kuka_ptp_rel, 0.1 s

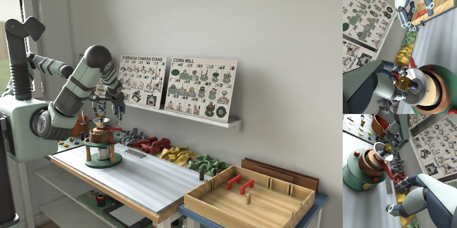R joints 161 31 34 127 21 -13 -38, 432 -98 283, 0 0 -100, 74 67 0, 39, tips 13 13 105, 20 65 106, 5 65 105, -8 34 55. L joints 144 35 57 124 44 -6 -32, 448 78 273, 0 0 -100, -82 57 0, 14, tips -1 -21 105, 27 -57 106, 5 -38 62, -8 -35 55. Torso joints 785. Base. Camera -376 -1211 657, 70 66 -25, 68 -73 -1

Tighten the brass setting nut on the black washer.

R: GRIP(39.2)
L: GRIP(22.2)
L: SET_thumb({thumb_x 4.4, thumb_y 0.6, thumb_z 0.1})
L: SET_index({index_x -3.6, index_y 0.1, index_z 0.0})
